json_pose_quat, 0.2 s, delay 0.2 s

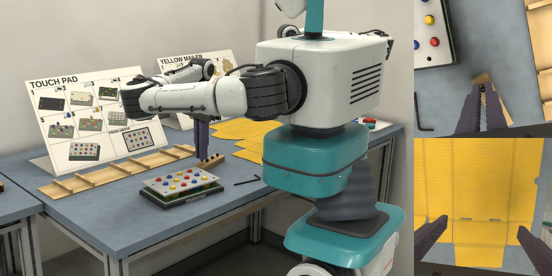R 332 -347 949, 0 0 -100, -97 23 0, 126. L 416 -9 872, 0 0 -100, 97 -23 0, 9. Base. Camera -446 1027 1354, 60 -74 -30, -78 -63 0
{"right": {"position": [0.332, -0.347, 0.949], "rotation": [0.000, 0.620, -0.785, -0.001], "gripper": 0.126}, "left": {"position": [0.416, -0.009, 0.872], "rotation": [0.001, 0.783, 0.622, -0.001], "gripper": 0.009}, "base": [0.000, 0.000, 0.000]}

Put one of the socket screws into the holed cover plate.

{"left": {"position": [0.412, 0.020, 0.909], "rotation": [0.000, 0.783, 0.622, -0.001], "gripper": 0.006}}
